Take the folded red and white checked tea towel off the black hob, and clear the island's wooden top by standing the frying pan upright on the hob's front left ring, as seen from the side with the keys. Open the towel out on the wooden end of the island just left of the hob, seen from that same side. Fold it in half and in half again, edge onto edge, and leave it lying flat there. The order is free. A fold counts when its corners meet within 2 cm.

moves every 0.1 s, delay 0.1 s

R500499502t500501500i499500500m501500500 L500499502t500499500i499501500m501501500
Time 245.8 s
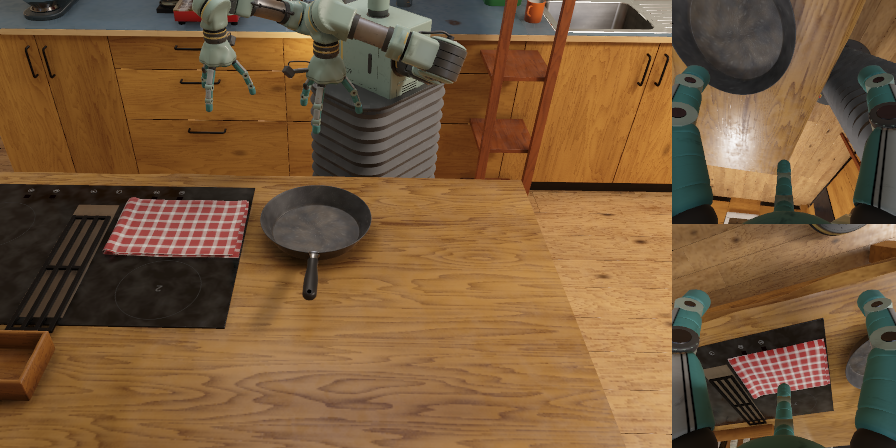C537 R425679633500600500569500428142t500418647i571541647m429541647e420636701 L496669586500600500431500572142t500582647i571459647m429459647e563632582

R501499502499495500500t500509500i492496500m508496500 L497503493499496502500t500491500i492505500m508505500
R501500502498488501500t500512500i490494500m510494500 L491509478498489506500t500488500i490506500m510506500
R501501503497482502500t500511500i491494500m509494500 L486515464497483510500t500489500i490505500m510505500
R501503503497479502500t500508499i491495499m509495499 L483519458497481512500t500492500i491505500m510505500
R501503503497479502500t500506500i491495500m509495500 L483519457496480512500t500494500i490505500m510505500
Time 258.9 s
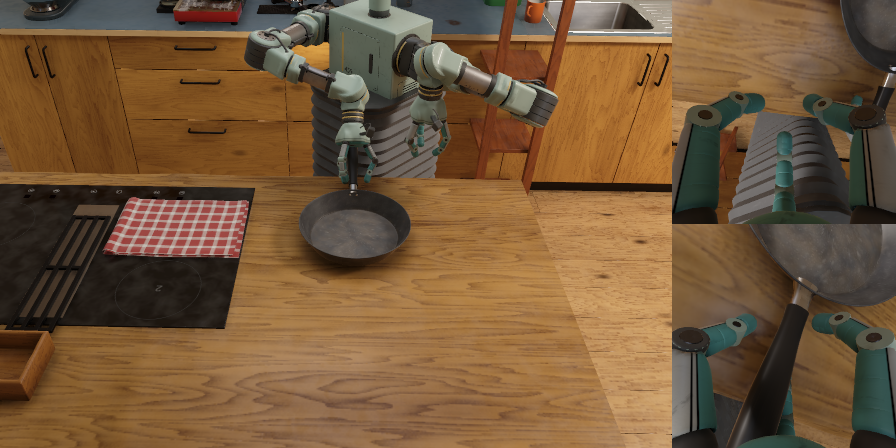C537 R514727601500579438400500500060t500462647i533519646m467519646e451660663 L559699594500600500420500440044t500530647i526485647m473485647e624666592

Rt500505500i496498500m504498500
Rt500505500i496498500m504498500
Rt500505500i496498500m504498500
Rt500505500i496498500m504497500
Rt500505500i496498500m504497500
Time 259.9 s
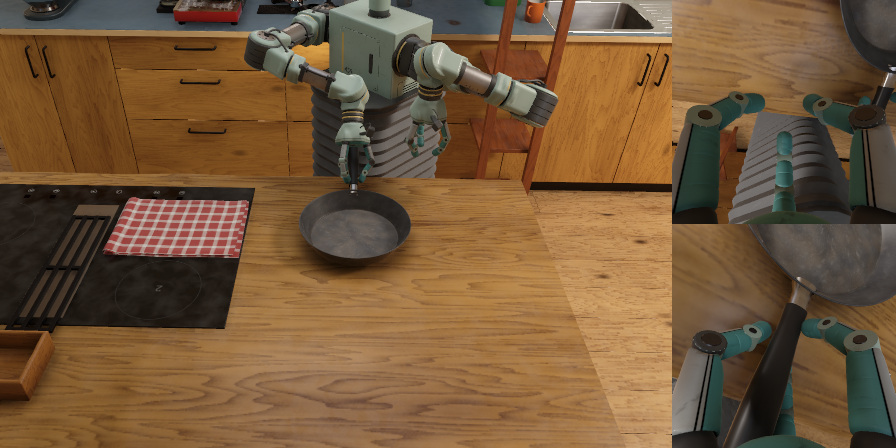C537 R513727601500579438400500500034t500478647i524514647m478513646e451660663 L559699594500600500420500440044t500530647i526485647m473485647e624666592

Rt500505500m504498500
Rt500505500m504497500
Rt500500499m504497500
Rt500499499m504497500
Rm504497500
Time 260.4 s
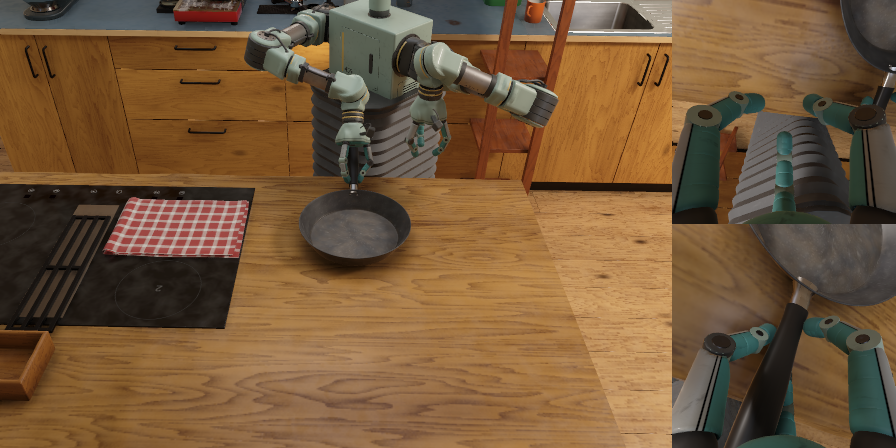C537 R514727601500579438400500500028t500483647i526515647m484510647e451660663 L559699594500600500420500440044t500530647i526485647m473485647e624666592

Rm504498500
Rm504498500
Rm504498500
Ri499499500m501499500
Rt500510496i486492495m512493493
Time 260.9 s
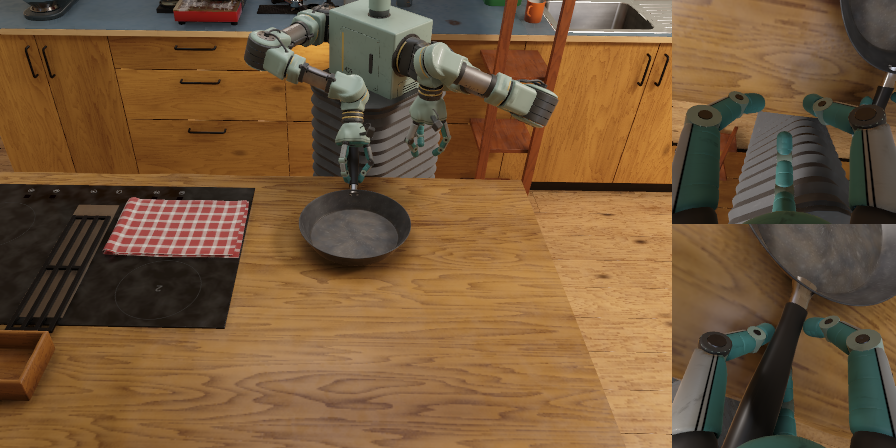C537 R513727601500579438400500500025t500482646i526515647m489507647e451660663 L559699594500600500420500440044t500530647i526485647m473485647e624666592

Rt500516492i479488490m518489487
Ri481489491m515491489
Rt500517491i481486490m515492489
Rt500516491i489486492m513492489
Rt500518489i490485492m515490486
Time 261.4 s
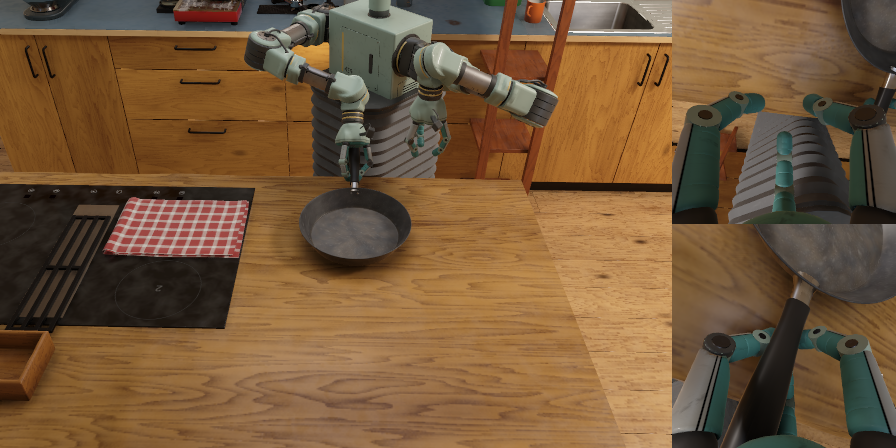C537 R513727601500579438400500500002t500489643i510511641m501501640e451661662 L559699593500600500420500440044t500530647i526485647m473485647e624666592

Rt500520487i488483490m518489483
Rt500522484i486481486m520487479
Rt500523483i485480485m521487478
Rt499525484i478482480m523485477
hold
Ri479483481
Rt499521487i485485487m519488483
Rt499518490i490487491m515490487
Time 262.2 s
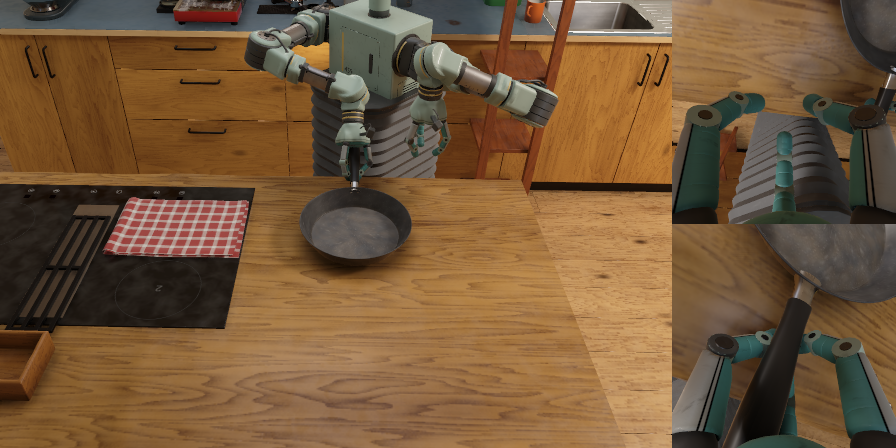C537 R514727601500579439400500500000t500490644i505510640m503500640e451660662 L559699594500600500420500440044t500530647i526485647m473485647e624666592

R499497502i489486491
R498497502i489486490m516489486
Rt499519489i488486490m517489485
hold
Ri488485489m517489484
Rm518488484
Rt499520489i487485489
R499492501m518488483 Lt500507500i505496500m495496500
R498480501 Lt500515500i513492500m488492500
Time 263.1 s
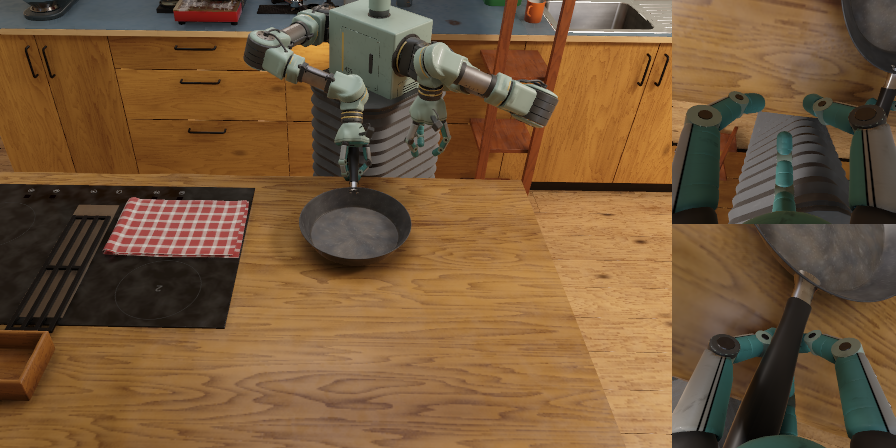C537 R513727601500579439400500500001t500490645i505510641m503499641e451660663 L559699594500600500420500440044t500530647i526485647m473485647e624666592

R496468501t499521488m519487482 Lt500522500i519489500m481489500
R496460502t499523486i485484486m521487479
R495456503t499526483i482482483m525485474 Lm491495500
R493456504t499528480i479480479m527483469
R487460506t499529479i478479477m528482466
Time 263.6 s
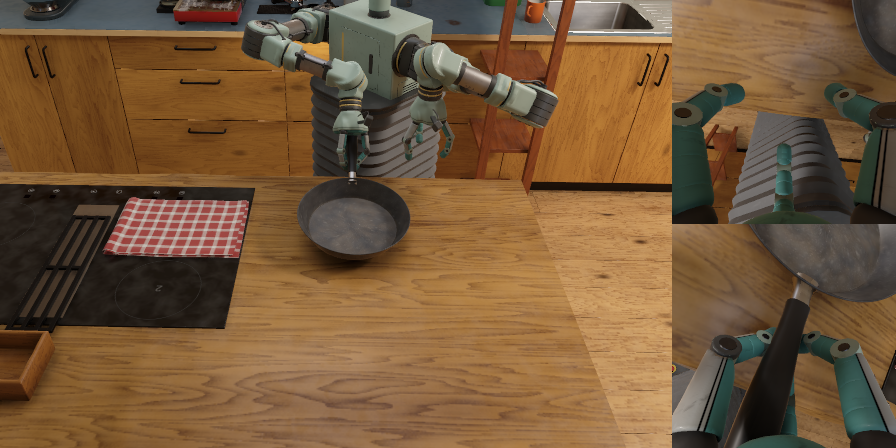C537 R512716601500581441400500500000t500490646i504511641m503500641e450652665 L559699593500600500420500440087t500552647i544474647m455474647e624666592

R481466507m529482466
R474472509 L497498500
R466476512495501500500 L490498495
R459480515 L480498488
R452484517 L469499480499499500500
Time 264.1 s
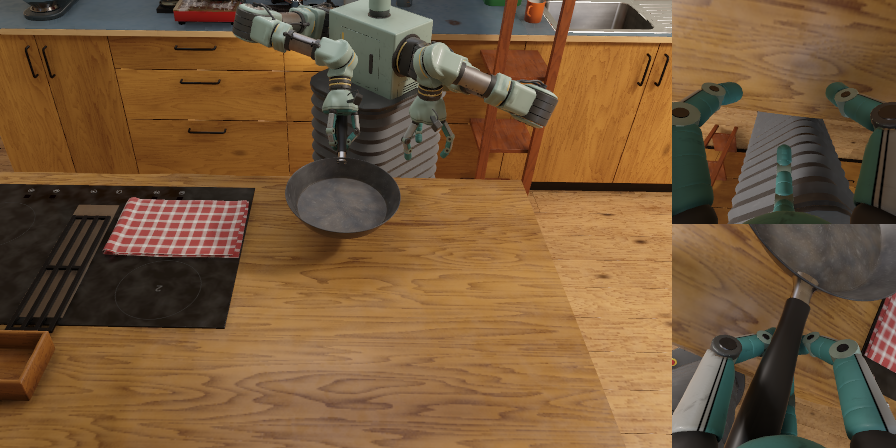C537 R503703604500581442400500500000t500490646i503510641m503499641e442644672 L559699593500600500420500440089t500553647i545474647m454474647e623666591

R449487519495501500500m529483466 L461499474
R447489520t499529480m529482465 L457498471499498500500
R446489520 L457498470
R446490521495501500500 L457498471
R446490521 L456499472499499501500
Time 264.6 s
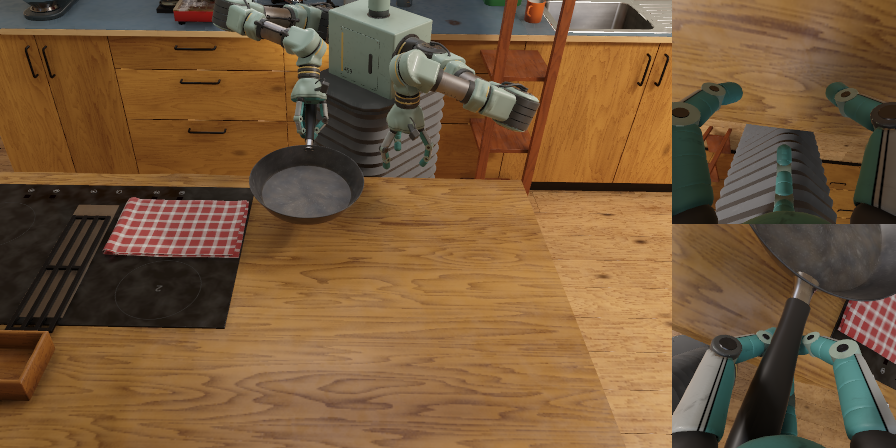C537 R481699611500581442400500501000t500490646i503511641m503499641e426642688 L542699581500600500421500439089t500553647i546474647m454474647e608664583

R447491522 L454500475498499502500
R447492522m529482464 L450502477497499504500
R447493523496501501500 L447503480495499505500
R447494524494501501500 L444504483494499507500
R447495525493501500500 L442505486493500508500
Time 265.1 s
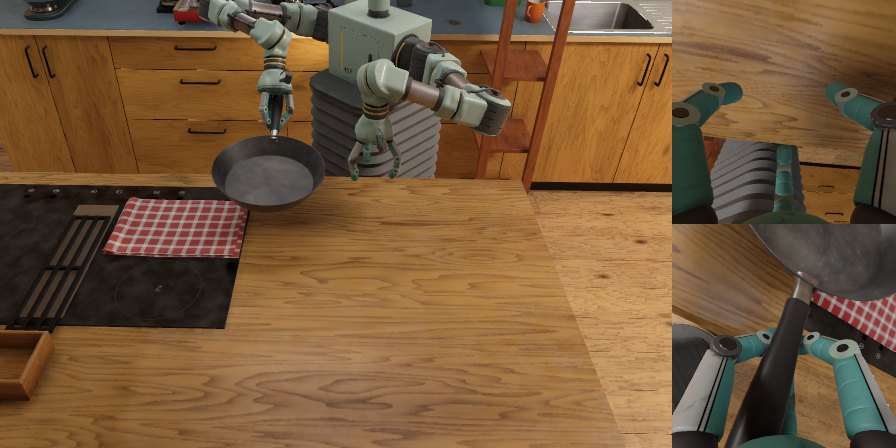C537 R458697620499581442400500502000t500490646i503511641m503499641e413644708 L522700569497600498422496438089t500553647i546474647m454474647e590663576

R447496526492500500500 L441507488493500509500
R448496526493500500500t499528481m529482463 L439507489492500510500
R448496526 L439507490492500510500
R448496525 L439507490492500510500
R448496525494501500500 L440508490492500510500
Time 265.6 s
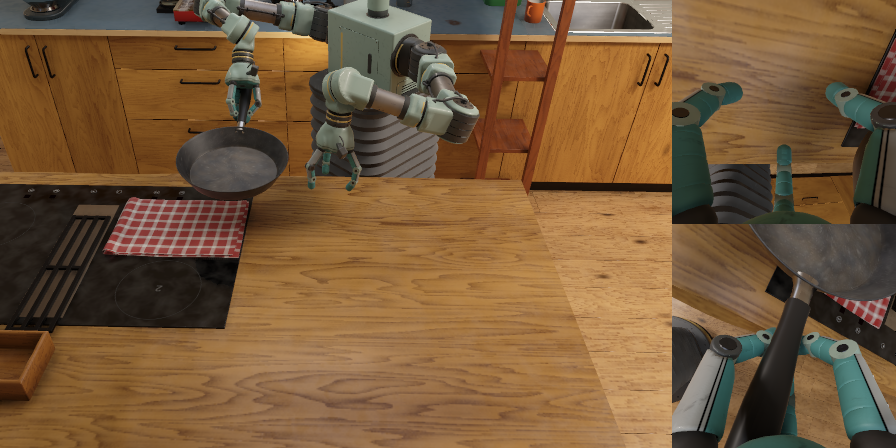C537 R435696630499580439400500502000t500490646i503511641m503499641e406649730 L495703563485598488423480439089t500553647i546474647m454474647e571666573

R448496525 L440508491492500510500
R449496524m530482462 L441509492492500509500
R449497524 L442509494493500509500
R450498523495500501500 L443509494493500508500
R451498522 L443509495494500508500
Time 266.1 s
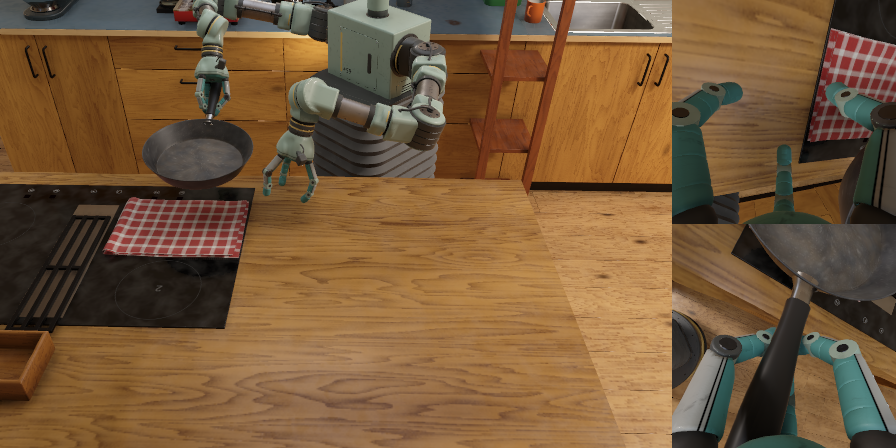C537 R412697640499579439400501503000t500490646i503511641m504499641e404654746 L468707558472593477427464442089t500553647i546474647m454474647e553672574

R452497521 L444510496494500508500e455509513
R452497521t500528482 L444510496494500508500e457506515
R452497521m530482461 L445511495493500508500e456505517
R453498521 L445510495493500508500e454505520
R460498518 L453509496494500507500e461503519
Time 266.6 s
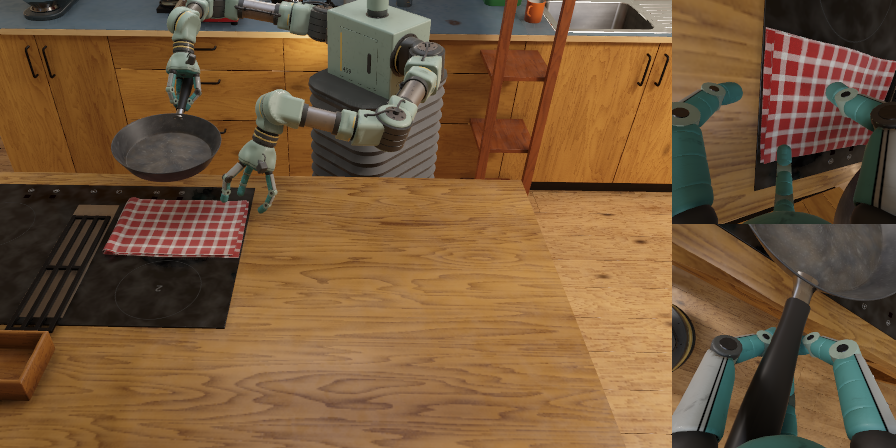C537 R390697649498579439400500503000t500490646i503511641m504499641e404657755 L442712555462587469432451445089t500553647i546474647m454474647e534675580

R475497512m530481460 L470504498e474501514
R491496505 L489501499498500503500e486503507
Le494504503
Ri479479478
hold
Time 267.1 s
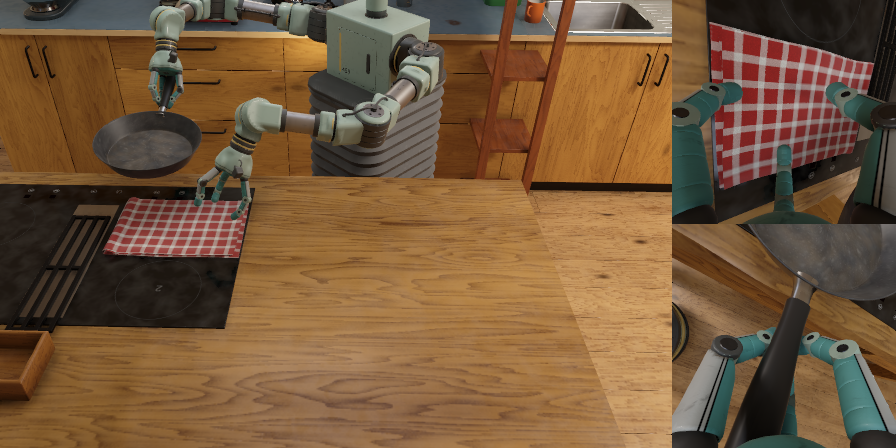C537 R378698654498579439400500503000t500490646i503511641m504499641e404658757 L429715554457583465435444448089t500553647i546474647m454474647e525676584

hold
Rm531481459
R502497500
R504497500
hold
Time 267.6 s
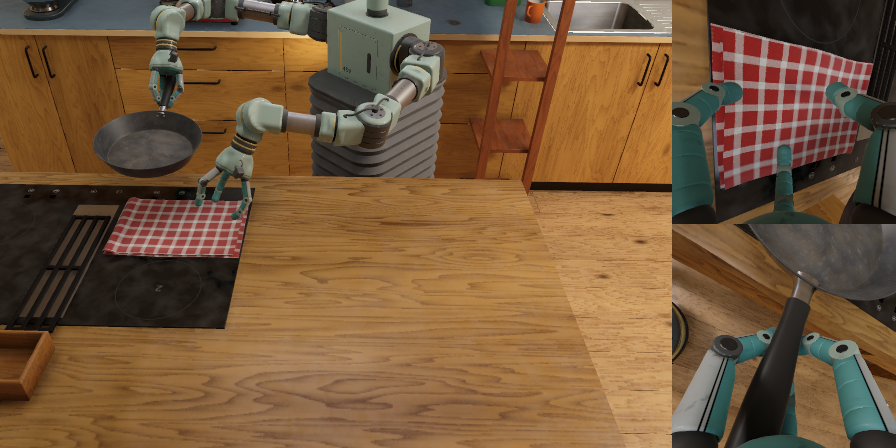C537 R378698654498579439400500503000t500490646i502511641m504499641e404658757 L429715554456583465435444448089t500553647i546474647m454474647e525676584

R504496500
Rm531481458
hold
hold
L496507496
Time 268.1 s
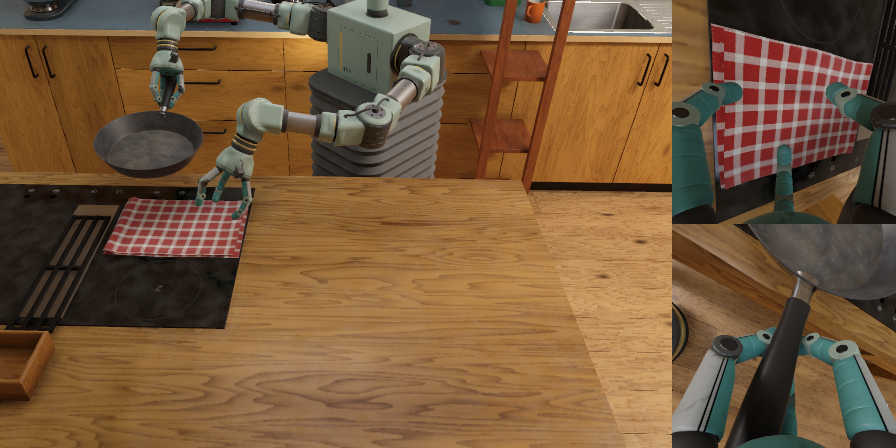C537 R379698654498579439400500503000t500490646i502511641m504499641e404658757 L429715554456583465435444448089t500553647i546474647m454474647e525676584

Rt500527482 L487520489
L481531485
Rm531481457 L481532485
L488527489
L495519494
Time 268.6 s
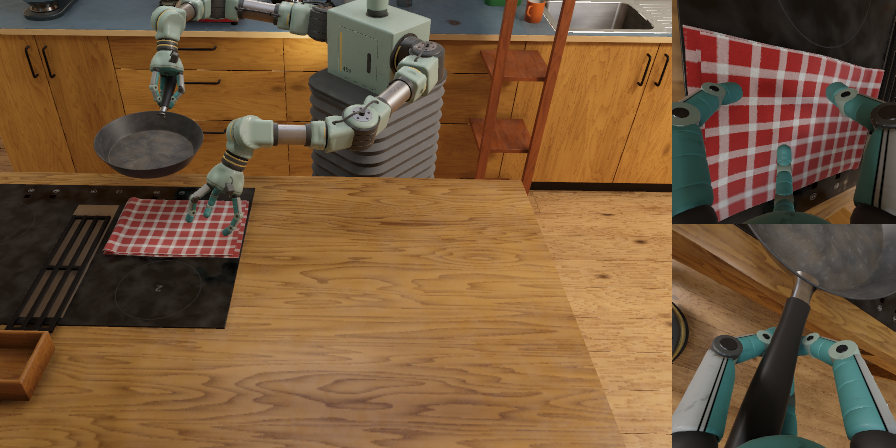C537 R379698654498579439400500503001t500490646i502511641m504499641e404658757 L422725548457583465435444448089t500553647i546474647m454474647e517680589

Rt500527483 L501511499
Rm531480457 L503504501
hold
hold
Rm531480456 Lm500499500
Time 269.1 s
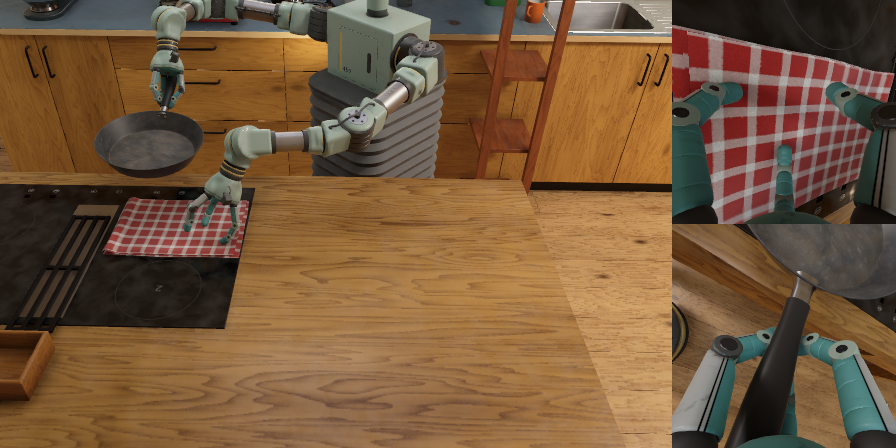C537 R379698654498579439400500503001t500490646i502511641m504499641e404658757 L421729547456583465435444448089t500553647i546474647m454474647e515683591

Li500499500
hold
L506499501m499498500
L517499501500497500500
L529500501500494500500i501499500
L539501500500492500500
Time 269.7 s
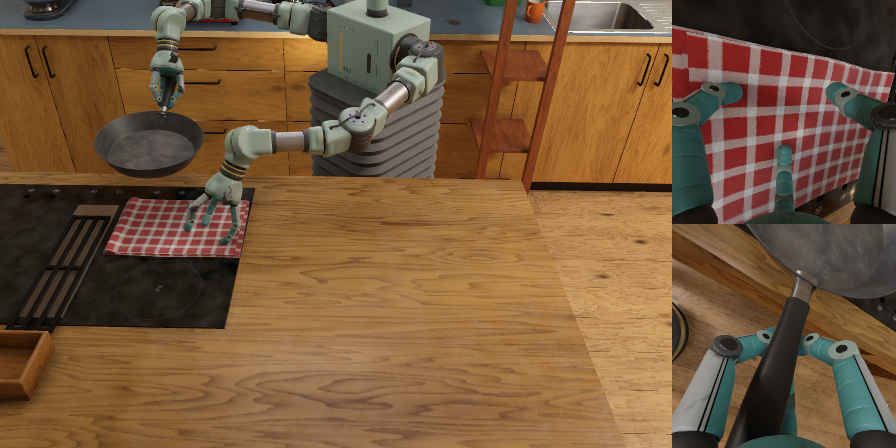C537 R379698654498579439400500503001t500490646i502511641m504499641e404658757 L422729548457583465435444448089t500553647i545474647m454474647e516683590

L542502500500492500500
L543502500500492500500i501498500
L542502501500492500500
Rm531480455 L541502502500491500500i501499500m500496499
L540502503500490499500
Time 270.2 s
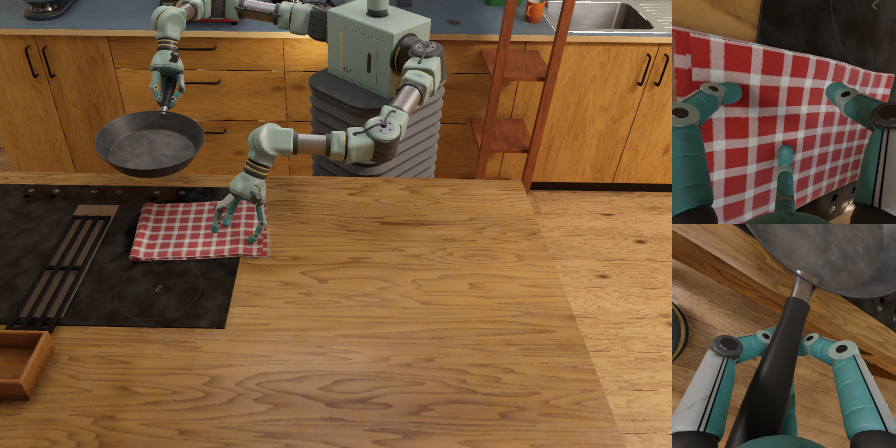C537 R379698654498579439400500503001t500490646i502511641m504498641e404658757 L439730547461583460442444441090t500553647i546473647m453476647e533685582

L540504505500488499500i500501500m501495500
L539505507500486499500m501494501
L539505510500483499500
L539504511500481499500m501493501
L538502513500480499500
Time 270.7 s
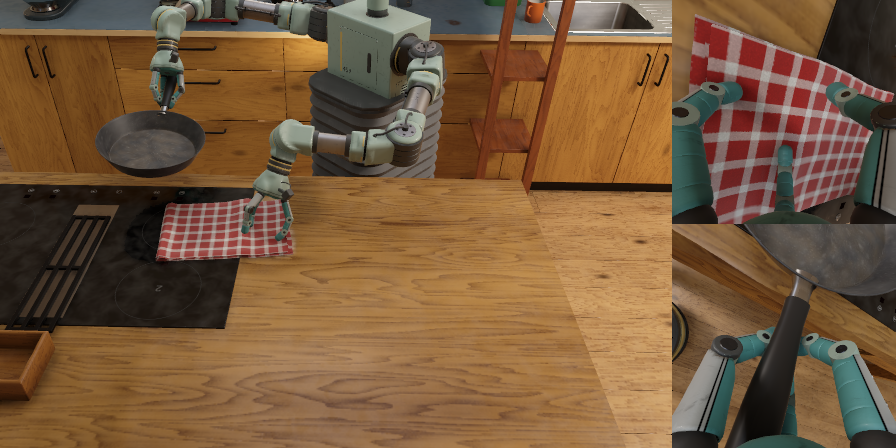C537 R379698654498579439400500503001t500490646i501511640m505498640e404658757 L455731550468583453454444431089t500553647i546475646m454475646e545685577

L538501514500479499500i501497500m501495500
L538502515500478499500i501496500
Rt500528483i481479478m528481458 L537502516500478499500
R503495500494499500500t500523485i484481480m522484465 L537502517500477499500i502495500m502495500
Rt500527479i485483482m512492487 L535502519501477499500
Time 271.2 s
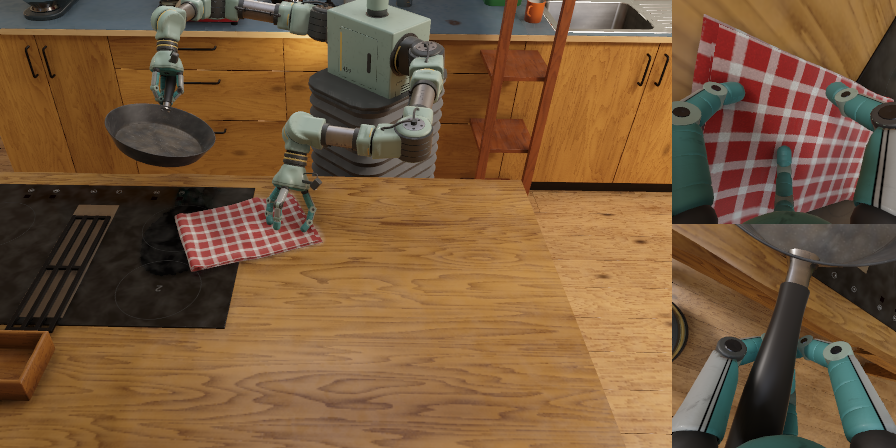C537 R379698654498579439400499503004t500496644i496506637m517491630e404658756 L471731555484583446478444421089t500553647i545476646m453473646e550680575

Rt500525481i491485488m508496493 L532502521501477499500
Rt500524483m509496492 L530502524501478499500i503495501
Rt500524485i491483489m512493487 L527502527500478499500i503494501m503497501
Ri490482488m513492484 L526502529500478499500
Rm513492481 L523502531500477499500
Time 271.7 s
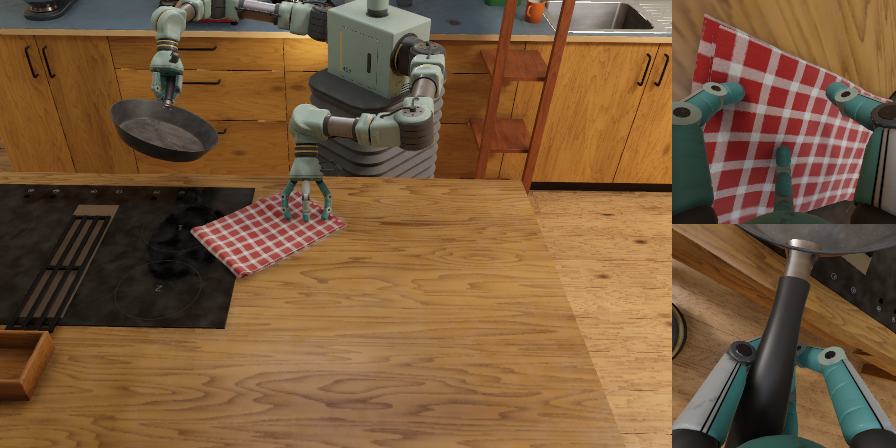C537 R379698654498579438400499502010t500504642i488505633m520489632e404658757 L484731564502583444505444417089t500553647i545476647m454472646e550672575

L522502532500477499500i504493500m502497500
L521502534501477499500m502497500
L521502534501477499500i505492500
L521502534501477499500m502498500
L519502531500479499500i505492500
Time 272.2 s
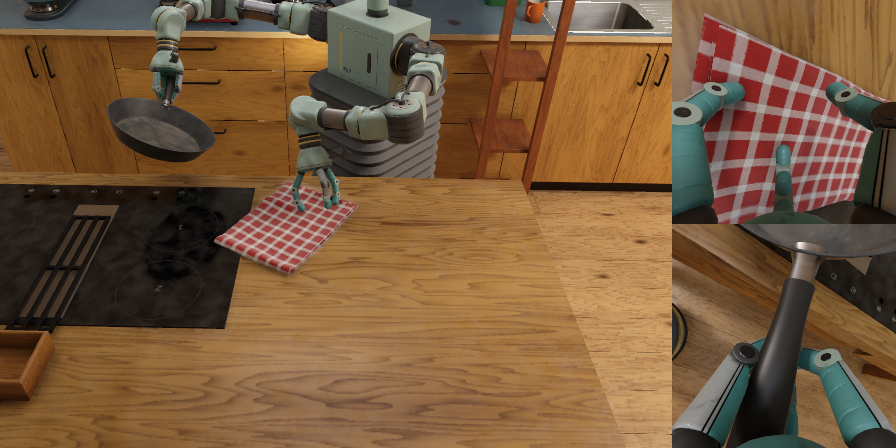C537 R379698654498579438400499502012t500504643i486504633m520490632e404658757 L493731578520583448532444423089t500553647i545475647m454473647e543669577

Rt499522482i492483486m513492480 L514502522500486499500i505492500
Li505491500
Lm501498500
Rt499521484m514492479
hold
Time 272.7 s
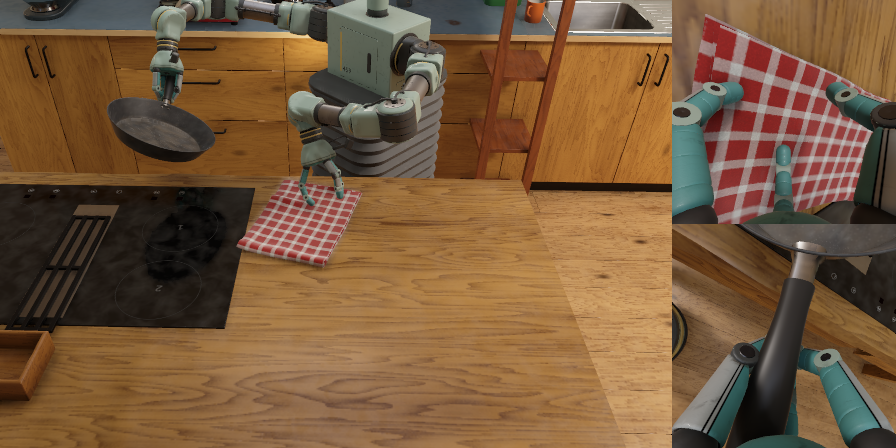C537 R379698654498579438400499502013t500505642i485504633m520490632e404658757 L498731586530583453546444431089t500553647i545475647m454473647e540669578

R505496498495501498500 L502499501t500495500i498498500m505502500
R513498488496503493500 L502489501t500488500i490504500m510506500
R523501478497505489500t499521484m515492478 L503478501501501500500i490505500m510506500e502479500
R531503470498507485500 L504473501503504501500t500488500i490506500m510507500e506473500
R533503468498507485500t499521484m515492477 L506475502506507502500t500488500i490507500m510507500e513476498
R533503468497508485500t499521484 L508481503509509503500t500492500i493505500m507505500e520483496
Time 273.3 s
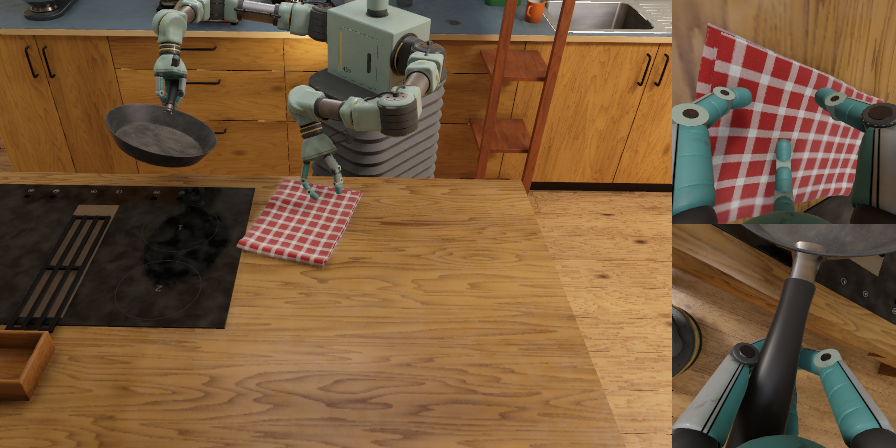C537 R385700648503580440401509508013t500505643i485504633m521490632e403658751 L499725586530584454545445429067t500541647i536479647m464479647e541663578

R532502468497507485500t499521484m515491477 L509485504512511503500t500490497i487508496m513508496e524489495
R531504469497507486500t499521484 L510489505513513504500t500497500i497502500m503502500e530490494
R529507469498507487500t498520484m515491476 L511492505514515504500t500491498i490506497m510506497e532496494
R527510470498507489500t498519485 L511493505515515504500t500482493i479512490m521512490e534499494
R524511470497506491500t498519486 L511494505515516504500t500502501i502499501m498499501
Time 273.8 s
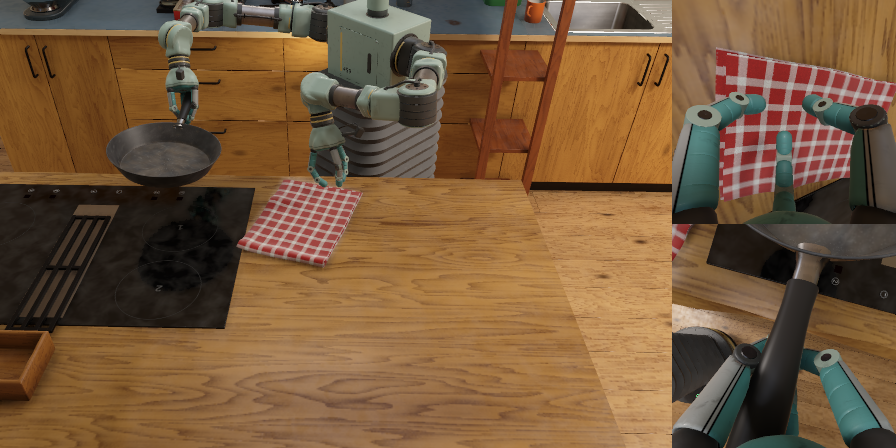C537 R398703634514581443407530520014t500506642i485505633m521490632e403659737 L502720588519592464534460415040t500528646i524486646m476486645e552657576

R521515471497505494500t498518486 L511495505515515504500
R518519472497504496500t498518486m516491475 L511494506515516504500
R516521472497504498500t498518486 L511494506515515504500
R514524473497504499500t498518486m516490474 L511494506515515504500
R513524473497504501500t498518486m516491475 L510494505515515504500
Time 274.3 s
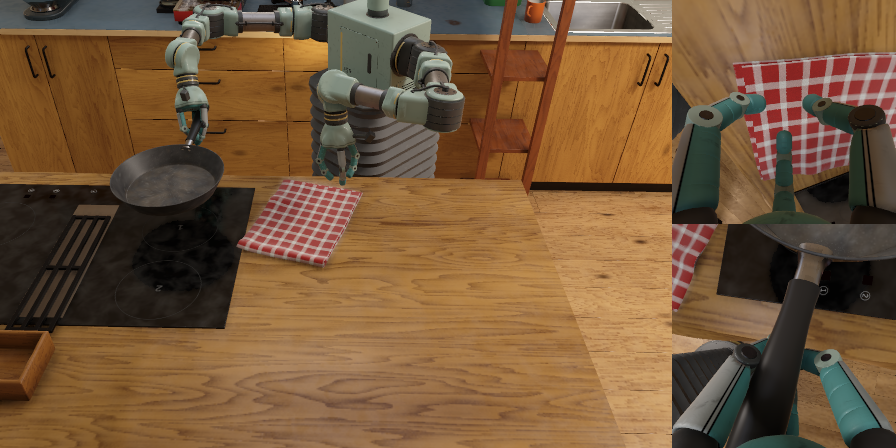C537 R407712620518582445412538529014t500506643i485505633m521491632e404663724 L506718591507598483513482402043t500529647i525486646m475486646e567660574

R511522475497503501500t498518486 L509494505514514504500
R508514484t498518486m516490474 L507496504509510503500
R504505493495501501500t498518486 L504497503
Rt498518485
Rt498518486 L500498503500500500500
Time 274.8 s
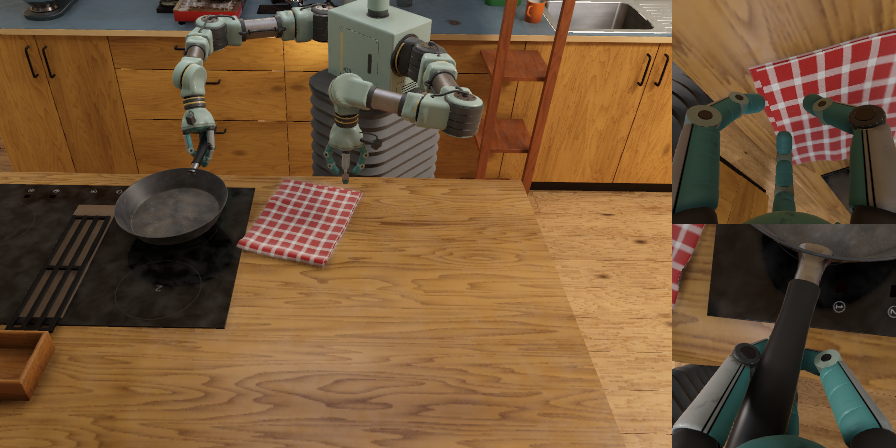C537 R411721611516583447414538534014t500506643i485505633m521491632e407667713 L509717592500600500496500400044t500530647i526485646m474485646e576662574

R499496503494500502500t498517487m517490472
Rt497516488
R500496501t497516488
R501496501495500502500t497516487m517490471
Rt497516488m517490472
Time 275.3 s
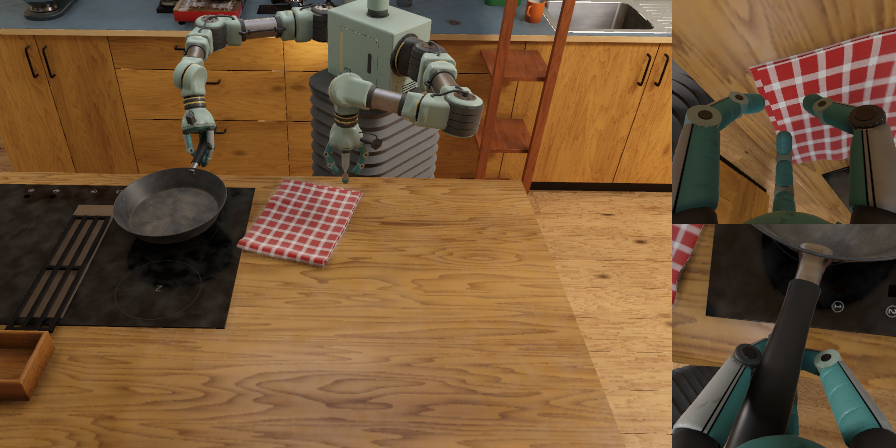C537 R411721611515583446414538534014t500506642i485505633m521491632e407667713 L509717592500600500496500400044t500530647i526485646m474485646e576662574

R502500501t497516488
R504506501t497516488m517490471
R506512500t497516488
R507514500t497516487m517490470
R505512500t497516487m517490471
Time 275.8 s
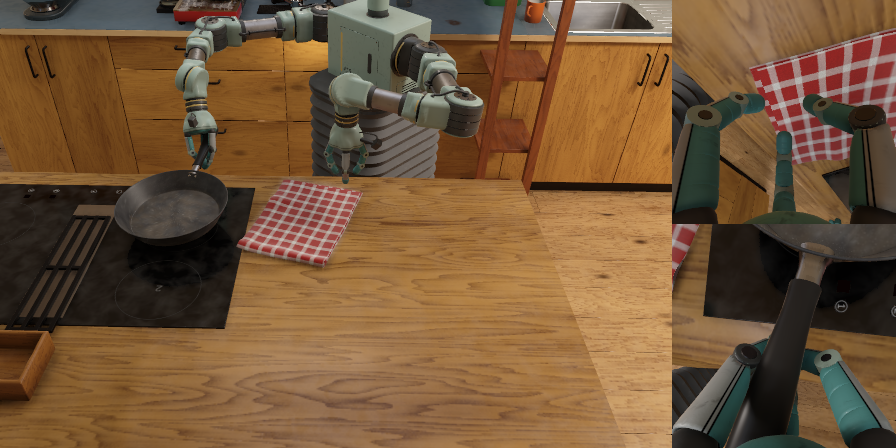C537 R412724611515583447414537534014t500506643i485505633m522491631e407668713 L509717592500600500496500400044t500530647i526485646m474485646e576662574

R503509501t497517487
R502505502t497516488
R501503502t497515489m517490470
R501501502t497515489
R500499501t497515489
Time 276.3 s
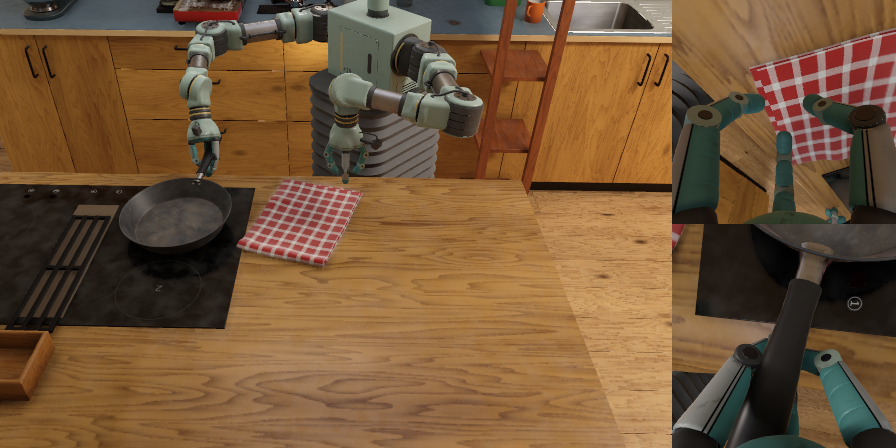C537 R414730610515583447414537534015t500507642i485505632m522490631e407671712 L509717592500600500496500400044t500530647i526485646m474485646e576662574

Rt496515489m518490469
Rt496515489
R500496502495500502500t496515489
Rt496515489
Rt496515489
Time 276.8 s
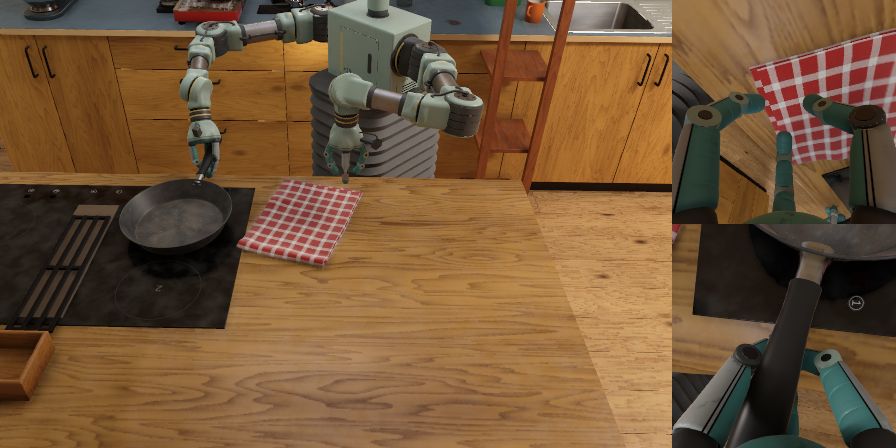C537 R414730610515583447414537534015t500507642i485505632m522491631e407672712 L509717592500600500496500400044t500530647i526485646m474485646e576662574

Rt496515489
Rt496515489
Rt496515488
R499495502t496516488m518490468
Rt496516488
Rt496516488
Rt496516488
Rt496516488
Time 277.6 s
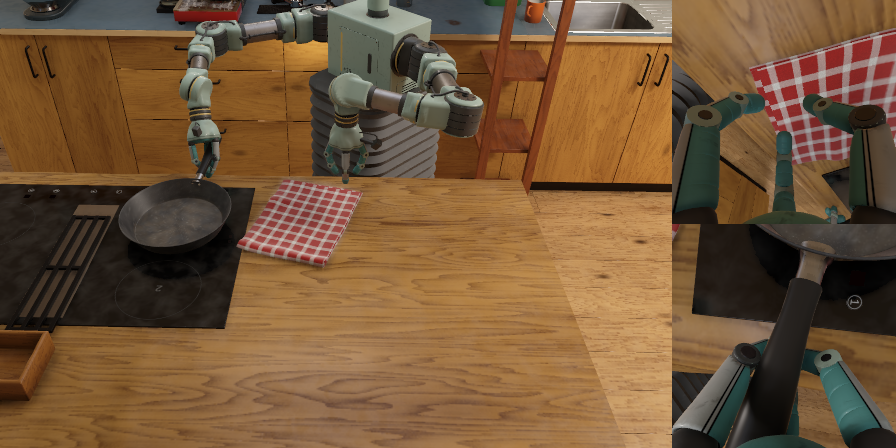C537 R413730610514583447413537534015t500506643i485505632m522491630e407671712 L509717592500600500496500400044t500530647i526485646m474485646e576662574

Rt496516488
Rt496516488
R500497501495500501500t496515488
Rt496515488
R500498500496500501500t496515489
Rt496514490m518490468
R500498500497500501500t496513491i493483488m518490467
Rt496513490
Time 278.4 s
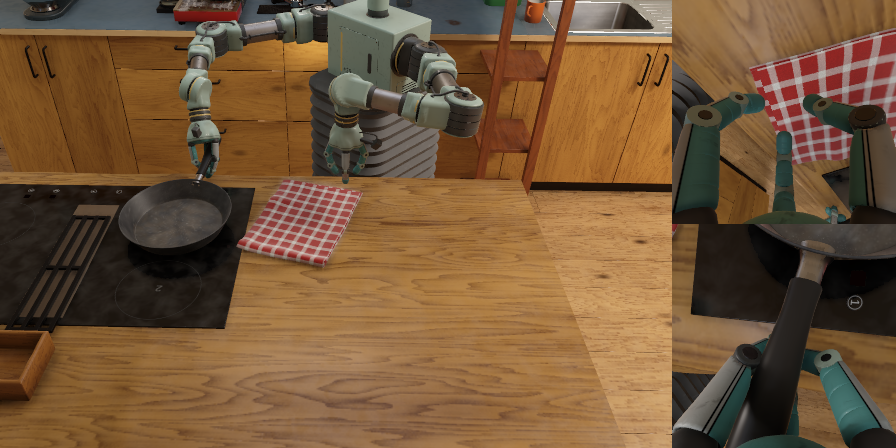C537 R413730610514584447414537534015t500507642i485504632m522490630e408672712 L509717592500600500496500400044t500530647i526485646m474485646e576662574

R500498501t495513491
R500498501497500500500t495513491
R500499501t495513491i494483488
R501498501498500500500t495513490
R501498501t495513490m517491469
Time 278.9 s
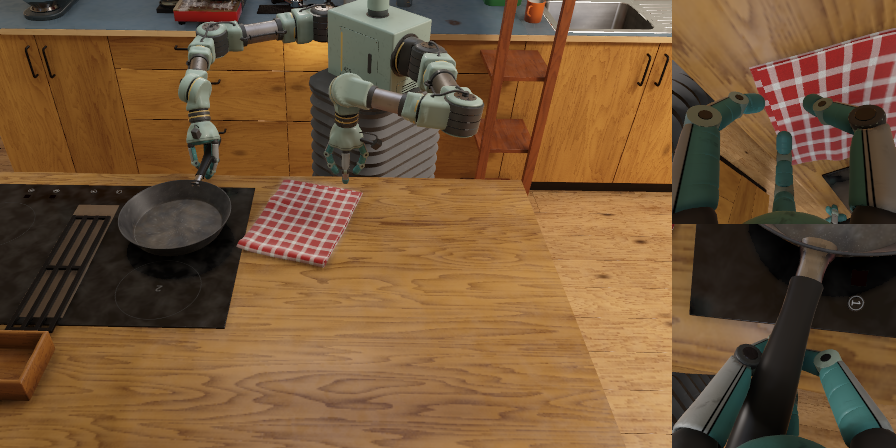C537 R413731610515585449414537535016t500507642i484504632m523490629e408672710 L509717592500600500496500400044t500530647i526485646m474485646e576662574

Rt495513491
Rt495512491m516491470
Rt495512491
Rt495513490i494484489
R500499501500500500500t497509494i495489493m512493480 L501500502
Rt499503498i499496498m504498494 L502508501
Rt500499499i501500500m499501500 L503516501
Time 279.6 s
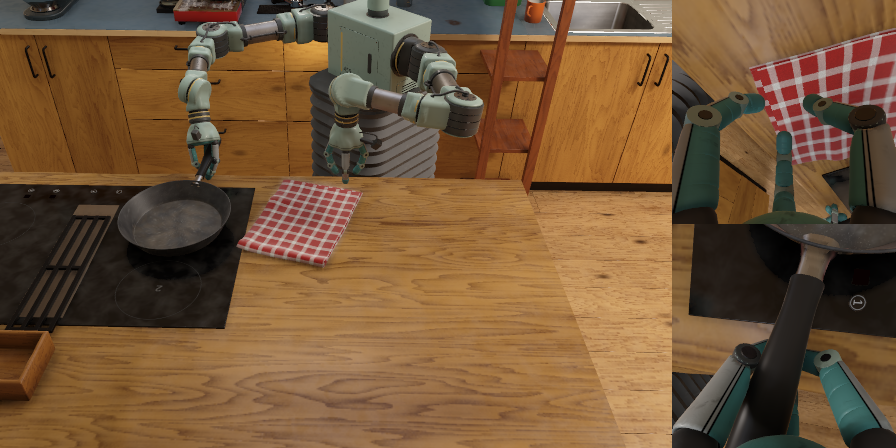C537 R413732610515585450414536536017t500507642i484504632m524489628e408671709 L509717592500600500496500400044t500530647i526485646m474485646e576662574

Rt500498499i502501500m497502501 L503523500
Rt500497499i503501500m496502501 L503524500
R500498503499500500500t500495500i505501501m494504502 L503524500
Rt500484503i519506509m473514513 L503523500
R501496502t500479504i532508512m456523516 L503519501
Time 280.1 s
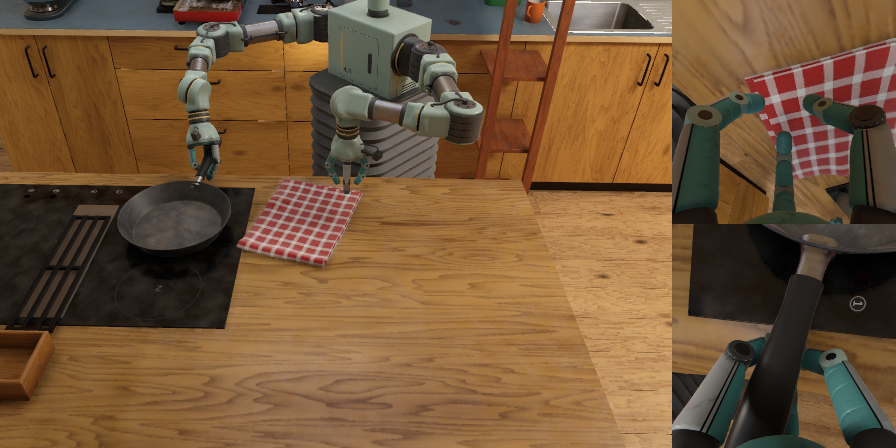C537 R413732609515585450414536535011t500502642i487508633m521491629e408672709 L510726592500600500496500400044t500530647i526485646m474485646e577668574

R501495502t500472503i537510510m447528513 L503516501
R501495502t500473501i533511505m458522509 L501511501
R501495502t500482499i521506502m479511503 L500508501
R501495502t500491499i510501501m494504502 L500506501
R501495502t500497500i502498501 L500505501
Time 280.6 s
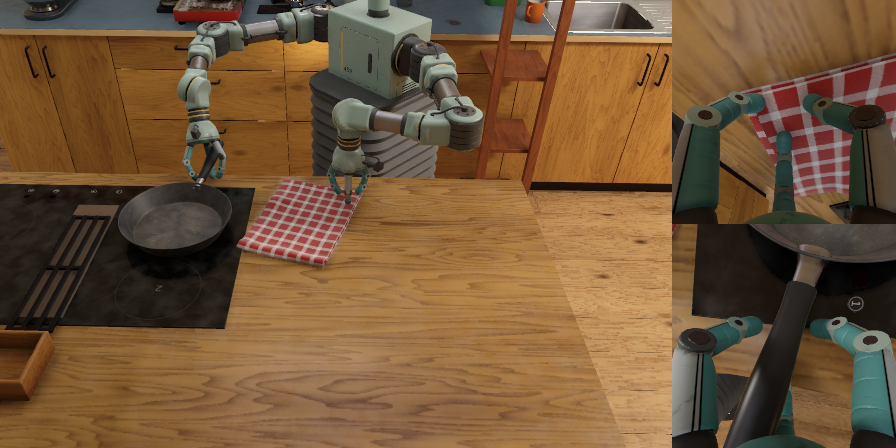C537 R413730610515585450414536535058t500465646i531522646m466519645e408671709 L510733592500600500496500400044t500530647i526485646m474485646e578672574

Rt500498501m501500501
R500497501i500499500 Lt500501500
Rt500499500
Lm500499500
hold
